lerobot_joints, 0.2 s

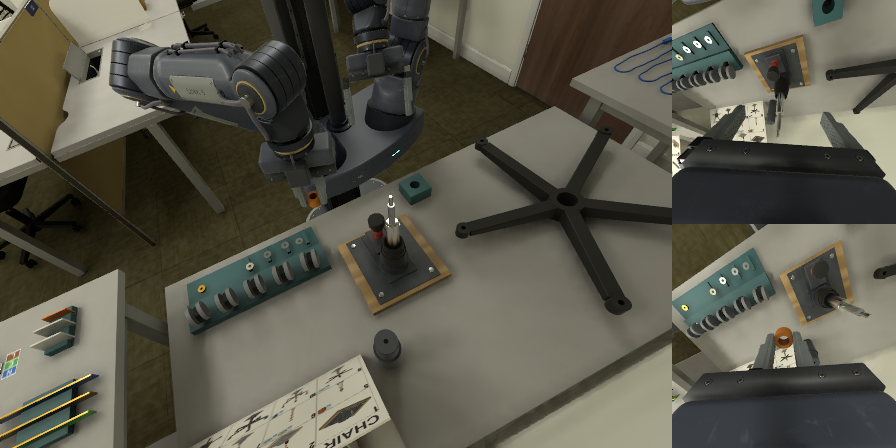R joints 76 22 98 95 -41 96 56, 377 -307 1017, 0 0 -100, 55 84 0, 25. L joints -69 7 -3 116 -31 50 47, 282 -70 1014, 44 -29 -85, 55 83 0, 110. Torso joints 406. Base. Camera 737 -421 1426, -56 22 -80, 57 80 -18
{"right_j1.pos": 76.3, "right_j2.pos": 22.2, "right_j3.pos": 98.3, "right_j4.pos": 95.4, "right_j5.pos": -40.7, "right_j6.pos": 96.2, "right_j7.pos": 56.1, "right_grip.pos": 23, "left_j1.pos": -68.6, "left_j2.pos": 7.4, "left_j3.pos": -2.9, "left_j4.pos": 116.3, "left_j5.pos": -31.1, "left_j6.pos": 50.4, "left_j7.pos": 46.5, "left_grip.pos": 100, "t1.pos": 405.5, "forward.pos": 0.0, "left.pos": 0.0, "turn_left.pos": 0.0}

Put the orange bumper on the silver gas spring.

{"right_j1.pos": 62.2, "right_j2.pos": 22.5, "right_j3.pos": 88.4, "right_j4.pos": 93.0, "right_j5.pos": -40.3, "right_j6.pos": 96.0, "right_j7.pos": 62.7, "right_grip.pos": 20, "left_j1.pos": -68.6, "left_j2.pos": 7.4, "left_j3.pos": -2.9, "left_j4.pos": 116.3, "left_j5.pos": -31.1, "left_j6.pos": 50.3, "left_j7.pos": 46.4, "left_grip.pos": 100, "t1.pos": 405.8, "forward.pos": 0.1, "left.pos": 0.0, "turn_left.pos": 0.0}
